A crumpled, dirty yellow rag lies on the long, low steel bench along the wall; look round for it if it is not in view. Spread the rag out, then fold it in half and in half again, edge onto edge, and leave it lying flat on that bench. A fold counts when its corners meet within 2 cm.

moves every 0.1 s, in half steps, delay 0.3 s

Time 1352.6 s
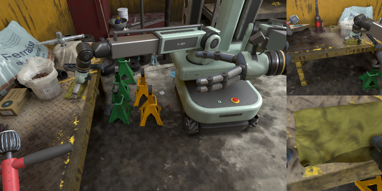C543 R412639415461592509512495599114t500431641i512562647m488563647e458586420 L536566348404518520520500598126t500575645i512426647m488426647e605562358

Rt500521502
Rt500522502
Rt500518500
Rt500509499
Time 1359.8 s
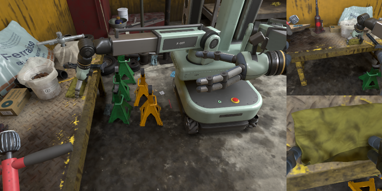C543 R412638420461592507505494600100t500441646i512558647m488558647e459585425 L536566348404518520520500598126t500575645i512426647m488426647e605562358

hold
hold
Rm500507500
R501498498
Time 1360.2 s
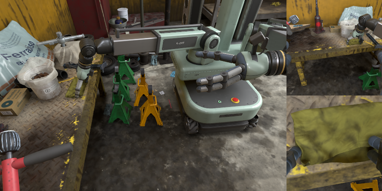C543 R412639420460591505505497600100t500441646i512558647m488559647e460586426 L536566348404518520520500598126t500575645i512426647m488426647e605562358

hold
hold
hold
hold
hold
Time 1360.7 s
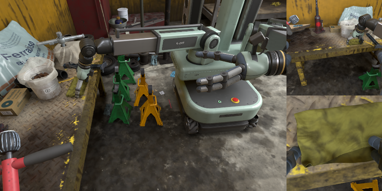C543 R412639420460591505505497600103t500441646i512558647m488565647e460586426 L536566348404518520520500598126t500575645i512426647m488426647e605562358

hold
hold
R500494500503500499500
R500490500507500500500
R501488498510500499500
R501488498513500498500
R501490498
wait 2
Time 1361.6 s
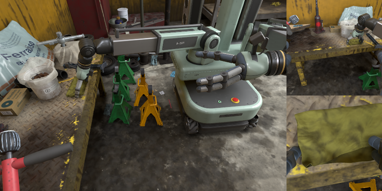C543 R412638420460591507505494600103t500441646i512558647m488565647e459585425 L536566348404518520520500598126t500575645i512426647m488426647e605562358

hold
Rm500494500
hold
hold
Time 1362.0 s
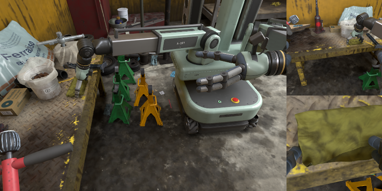C543 R412637420461591511505490599103t500441646i512558647m488565647e459585423 L536566348404518520520500598126t500575645i512426647m488426647e605562358

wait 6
R501498503
R502498504
R501498505500498500500
R503498506
R502498508500496500500
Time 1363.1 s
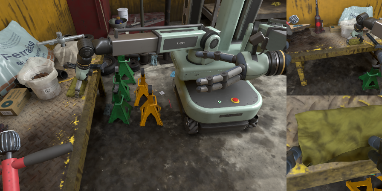C543 R412637420461591511505490599101t500441646i512558647m488560647e459585423 L536566348404518520520500598126t500575645i512426647m488426647e605562358

hold
R501498505497498501500
R501500503
R501502503495500501500
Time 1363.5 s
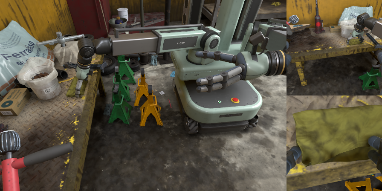C543 R412637421461591511503490599101t500441646i512558647m488560647e459585424 L536566348404518520520500598126t500575645i512426647m488426647e605562358

R502502501
R502502501495500501500
R502502501
R502502501496500500500
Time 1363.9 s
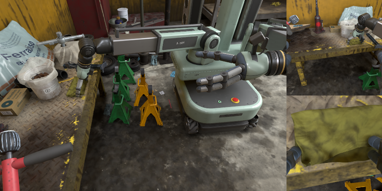C543 R412638421460591509503491600101t500441646i512558647m488560647e459585425 L536566348404518520520500598126t500575645i512426647m488426647e605562358

R502504501496500500500
hold
hold
hold
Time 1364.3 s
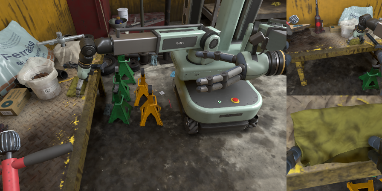C543 R412638422460591506503494600101t500441646i512558647m488560647e460586427 L536566348404518520520500598126t500575645i512426647m488426647e605562358

Rm500506500
hold
Rm500506500
Rm500504500
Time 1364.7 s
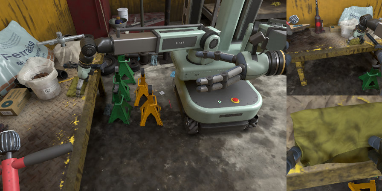C543 R412639422460592505503496600101t500441646i512558647m488560647e460586428 L536566348404518520520500598126t500575645i512426647m488426647e605562358

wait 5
R501496498504500500500
R501492498507500500500
R501488498510500499500
R501486498
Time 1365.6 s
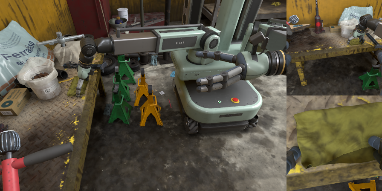C543 R412639422460592505503496600105t500441646i512558647m488568647e460586428 L536566348404518520520500598126t500575645i512426647m488426647e605562358

R501488498505500499500
hold
R500496500502500501500
hold
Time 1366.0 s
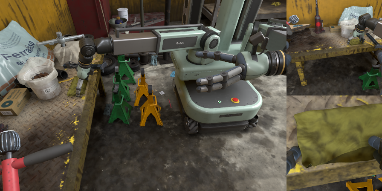C543 R412638422460592508503492600105t500441646i512558647m488568647e460585426 L536566348404518520520500598126t500575645i512426647m488426647e605562358

hold
hold
Rm500495500
hold
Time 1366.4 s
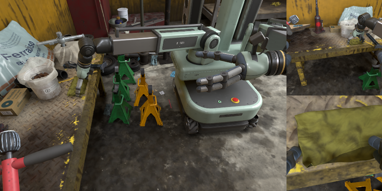C543 R412637421460591509503491600105t500441646i512558647m488568647e459585425 L536566348404518520520500598126t500575645i512426647m488426647e605562358

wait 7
R504496500500496500500
R507496500500494500500
R509498501500492500500
R509498501500492500500
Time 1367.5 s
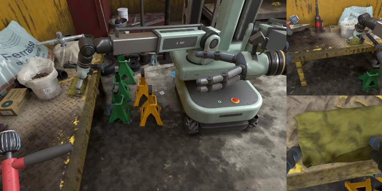C543 R412637421460591509503491600102t500441646i512558647m488563647e459585425 L536566348404518520520500598126t500575645i512426647m488426647e605562358

R506498501
R504496505
hold
R501496505
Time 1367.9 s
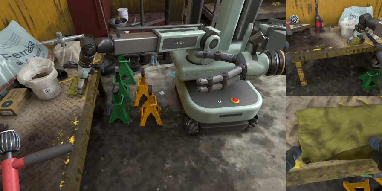C543 R413637422460591508498491600102t500441646i512558647m488563647e461585426 L536566348404518520520500598126t500575645i512426647m488426647e605562358

R501500503497500501500
R501502503496500500500
R502502501495500501500
R502502501495500501500
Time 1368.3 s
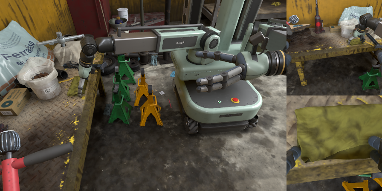C543 R414637422460591507498491600102t500441646i512558647m488563647e461585427 L536566348404518520520500598126t500575645i512426647m488426647e605562358

R502502501495500501500
R501502503496500500500
R502502501496500500500
R502502501496500500500
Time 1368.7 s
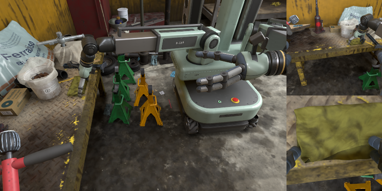C543 R414638422460591504498494600102t500441646i512558647m488563647e462585428 L536566348404518520520500598126t500575645i512426647m488426647e605562358

hold
hold
R500500500
hold
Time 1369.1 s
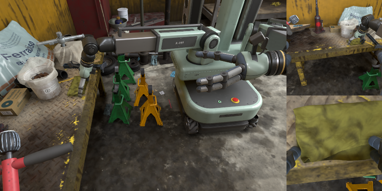C543 R414639423460592502498497600102t500441646i512558647m488563647e462586430 L536566348404518520520500598126t500575645i512426647m488426647e605562358

hold
Rm500505500
hold
Rm500505500
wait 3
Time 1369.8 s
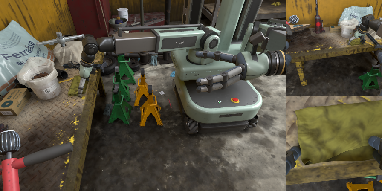C543 R414639423460592502498497600105t500441646i512558647m488568646e462586430 L536566348404518520520500598126t500575645i512426647m488426647e605562358

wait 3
R500494500
R500490500499500502500
R500486500497500501500
R502484501
R502484501497500501500
R502484501497500501500
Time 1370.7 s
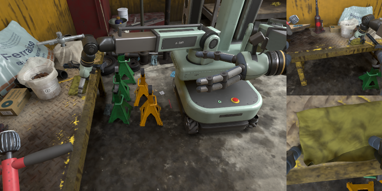C543 R414638423460591501498498600105t500441646i512558647m488569646e462586430 L536566348404518520520500598126t500575645i512426647m488426647e605562358

R500484500
R500484500497500501500
hold
hold
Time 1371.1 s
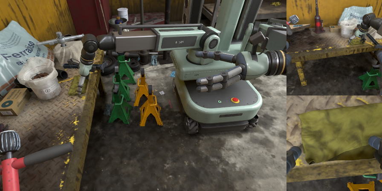C543 R414636423459591500498499600105t500441646i512558647m488569646e462584431 L536566348404518520520500598126t500575645i512426647m488426647e605562358

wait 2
Rm500494501
hold
Rm500494500
Rm500495500
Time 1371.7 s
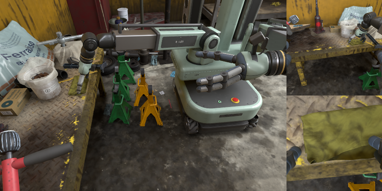C543 R414635423459591499498500600105t500441646i512558647m488569646e462583432 L536566348404518520520500598126t500575645i512426647m488426647e605562358

Rm500496500
Rm500497500
hold
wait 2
R501498503498500499500
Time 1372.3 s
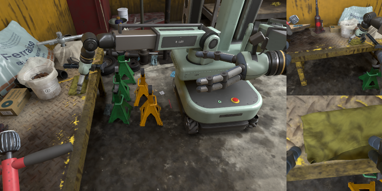C543 R414635423459591499498500600101t500441646i512558647m488559647e462583432 L536566348404518520520500598126t500575645i512426647m488426647e605562358

R501500505497500501500
R501500510496500500500
R501502510
R500502512496500500500
R500502512495502501500
R499504509492502502500
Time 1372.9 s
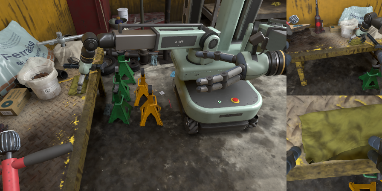C543 R414635424459591497498502600100t500441646i512558647m488559647e462583433 L536566348404518520520500598126t500575645i512426647m488426647e605562358

R501504505490500501500
R501504503496500500500
R500504500502500501500
R501504498507500500500
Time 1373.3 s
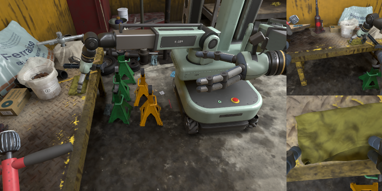C543 R413636425459591494499505600100t500441646i512558647m488559647e462584436 L536566348404518520520500598126t500575645i512426647m488426647e605562358

R501504498509500501500
R501504498510500499500
R502504497510500499500
R502504497510500499500m500500499
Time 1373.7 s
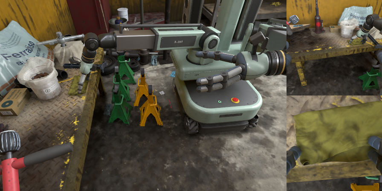C543 R413637425459591495498505600100t500441646i512558647m488559647e462585436 L536566348404518520520500598126t500575645i512426647m488426647e605562358

R501504498510500499500
R500502500507500500500
hold
hold
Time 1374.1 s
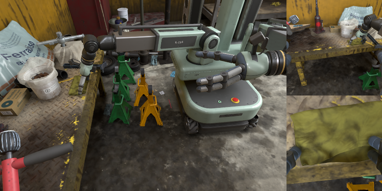C543 R414638425460592501498499600100t500441646i512558647m488559647e462586433 L536566348404518520520500598126t500575645i512426647m488426647e605562358

Rm500500501
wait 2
R501498498502500501500
hold
R501500498
hold
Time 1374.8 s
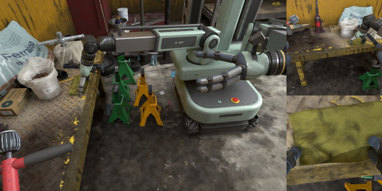C543 R413639425460592503498496600101t500441646i512558647m488559647e461586432 L536566348404518520520500598126t500575645i512426647m488426647e605562358

hold
Rm500506500
R500500500503500499500
Rm500506500
Rm500506500
hold
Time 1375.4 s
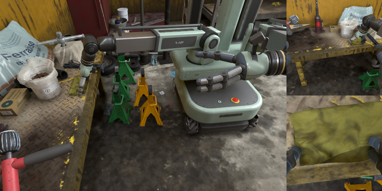C543 R413639425459591503498496600101t500441646i512558647m488560647e462586432 L536566348404518520520500598126t500575645i512426647m488426647e605562358

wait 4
R500496500
R500492500
R500488500
R501484498
R502478497
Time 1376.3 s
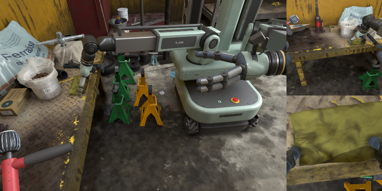C543 R413639425460592503498495600106t500441646i512558647m488570647e461586431 L536566348404518520520500598126t500575645i512426647m488426647e605562358

R503470495
R504466493
R504464493
R504464493
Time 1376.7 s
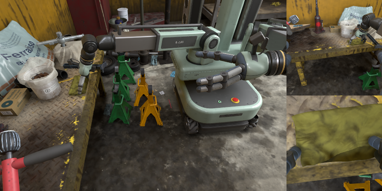C543 R413636425460591504498495600106t500441646i512558647m488570647e461584431 L536566348404518520520500598126t500575645i512426647m488426647e605562358

R504464493
R503474495
hold
hold
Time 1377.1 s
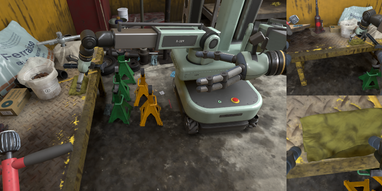C543 R414631424460591504498495600106t500441646i512558647m488570647e462580430 L536566348404518520520500598126t500575645i512426647m488426647e605562358

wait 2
Ri500485501m500493501
Ri500481501m500491501
Ri500481500m500491501
Ri500482499m500492501
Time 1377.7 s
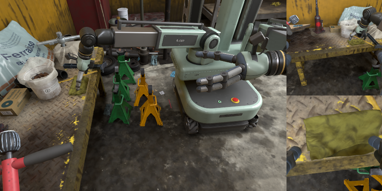C543 R414629423460591504498495600106t500441646i512558647m488570647e462577429 L536566348404518520520500598126t500575645i512426647m488426647e605562358

Rm500492500
Rm500493499
Rm500494499
Rm500494499
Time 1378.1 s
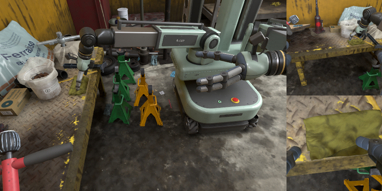C543 R414629423460591504498495600091t500441646i512537647m488560648e462577429 L536566348404518520520500598126t500575645i512426647m488426647e605562358

Rm500495499
hold
hold
hold
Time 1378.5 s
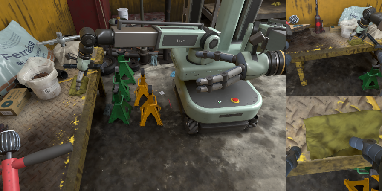C543 R414629423460591504498495600082t500441646i512530647m488550647e462577429 L536566348404518520520500598126t500575645i512426647m488426647e605562358

R506496513502486497500
R513496526503474490500
R518496536505462487500
R520496537507458483500
R518498536507456483500
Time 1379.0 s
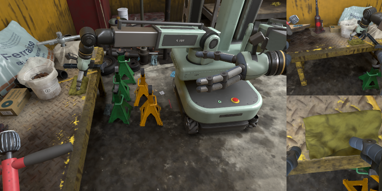C543 R415629424461592503494494600081t500441646i512530647m488548647e462577430 L536566348404518520520500598126t500575645i512426647m488426647e605562358

R517498535507456483500
R516500532507456483500
R515500530509456484500
R513502529509456484500
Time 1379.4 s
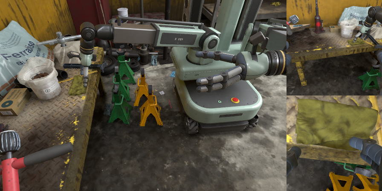C543 R418629430469595498470492595081t500441646i512530647m488548647e461576437 L536566348404518520520500598126t500575645i512426647m488426647e605562358

R513502526507456483500
R510502522507456483500
R508502518507456483500
R507504516507456483500
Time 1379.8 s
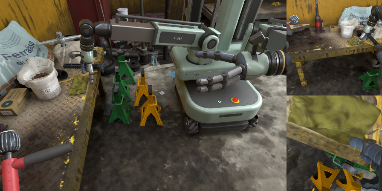C543 R420629435479598496446491584081t500441646i512530647m488548647e458575443 L536566348404518520520500598126t500575645i512426647m488426647e605562358

R506506513508456482500
R506506510510456483500
R503506506509458484500
R502508504507464488500
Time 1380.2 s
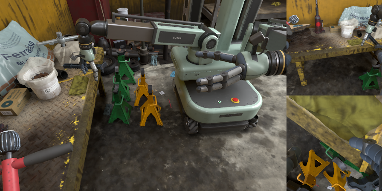C543 R422630438489599496426494567081t500441646i512530647m488548647e453575446 L536566348404518520520500598126t500575645i512426647m488426647e605562358

R502512501504472489500
R502518501504482493500
R500526500
R500528500
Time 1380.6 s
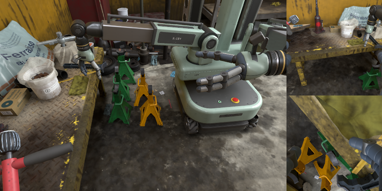C543 R422632440498600500412499548081t500441646i512530647m488548647e448576445 L536566348404518520520500598126t500575645i512426647m488426647e605562358

R500524500
R502514501
hold
hold
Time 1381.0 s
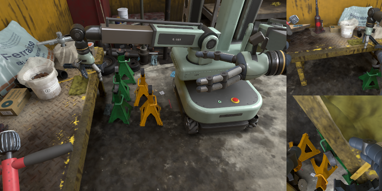C543 R422637440501600501410500543081t500441646i512530647m488548647e446579444 L536566348404518520520500598126t500575645i512426647m488426647e605562358

hold
R501498498
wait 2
R500500500
R499502502
R499504502
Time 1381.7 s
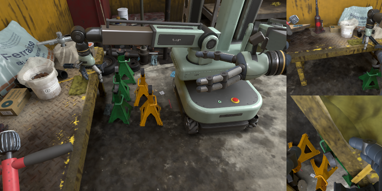C543 R423638440501600501410500543081t500441646i512530647m488548647e446581444 L536566348404518520520500598126t500575645i512426647m488426647e605562358

R502506501
hold
R503502499501500498500
hold
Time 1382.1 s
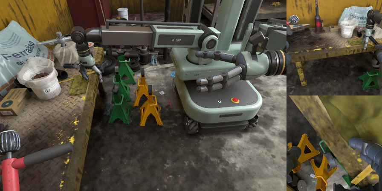C543 R422639440501600501410500543081t500441646i512529647m488548647e446581445 L536566348404518520520500598126t500575645i512426647m488426647e605562358

hold
hold
Rm500491500
hold
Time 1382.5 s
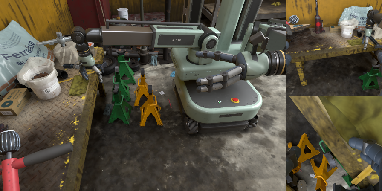C543 R422639440501600501410500543081t500441646i512529646m488548647e446582444 L536566348404518520520500598126t500575645i512426647m488426647e605562358

Rm500493500
hold
hold
hold
hold
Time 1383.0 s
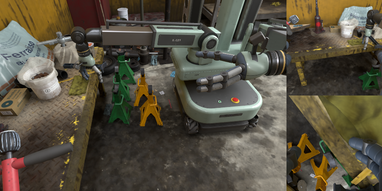C543 R422639440501600501410500543077t500441646i512529646m488540647e446582444 L536566348404518520520500598126t500575645i512426647m488426647e605562358

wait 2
R500494500
R500488500500498500500
R499484502500488500500
R499482506500476500500
R496482507500466500500
R496482507500462500500
R496482507500462500500
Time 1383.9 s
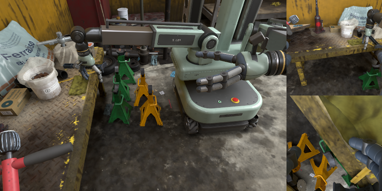C543 R422638440501600501409500541077t500441646i512529647m488540647e446581444 L536566348404518520520500598126t500575645i512426647m488426647e605562358

R496484507500462500500
R495484509500462500500
R496484507500462500500
R497488505500474500500
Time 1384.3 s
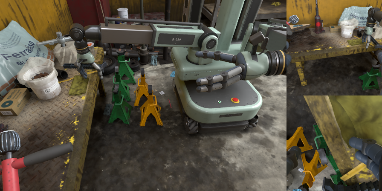C543 R421636441501600501402500522077t500441646i512529647m488540647e445579445 L536566348404518520520500598126t500575645i512426647m488426647e605562358

hold
hold
R502496501502498501500
hold
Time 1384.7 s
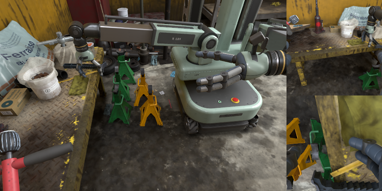C543 R421633442500600501400500501077t500441646i512529647m488540647e445577446 L536566348404518520520500598126t500575645i512426647m488426647e605562358

hold
R501498498500500500500
hold
hold
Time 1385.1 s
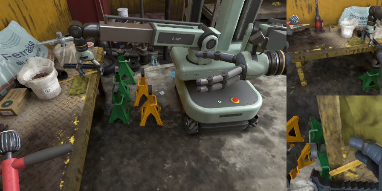C543 R421633442500600502400500499077t500441646i512529647m488540647e445577446 L536566348404518520520500598126t500575645i512426647m488426647e605562358

hold
R501498498
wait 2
Ri500516500m500516499
Rm500513500
Ri500516500
Rm500506501
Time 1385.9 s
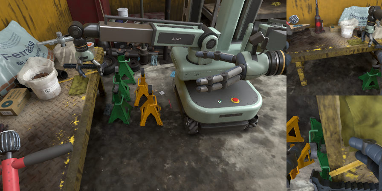C543 R421633442500600502400500499077t500441646i512530647m488540647e445577446 L536566348404518520520500598126t500575645i512426647m488426647e605562358

Rm500505501
Rm500505501
Rm500506501
Rm500506500
